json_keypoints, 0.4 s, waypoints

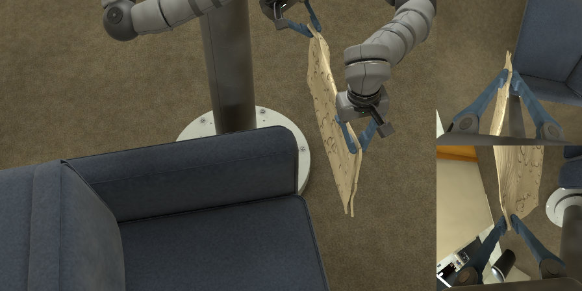R 176 295 926, -25 51 -82, 36 -74 -57, 6. L 517 457 925, 0 0 -100, 44 -90 0, 4. Camera 1407 499 2091, -56 -23 -79, -27 96 -9
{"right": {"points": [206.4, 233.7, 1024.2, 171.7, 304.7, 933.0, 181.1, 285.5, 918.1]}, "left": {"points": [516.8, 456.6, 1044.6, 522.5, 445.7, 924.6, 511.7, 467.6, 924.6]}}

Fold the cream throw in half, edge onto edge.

{"right": {"points": [198.1, 232.3, 955.6, 165.9, 306.6, 866.1, 174.4, 286.8, 850.5]}, "left": {"points": [518.3, 442.1, 977.1, 523.0, 433.3, 857.1, 515.1, 451.7, 857.1]}}
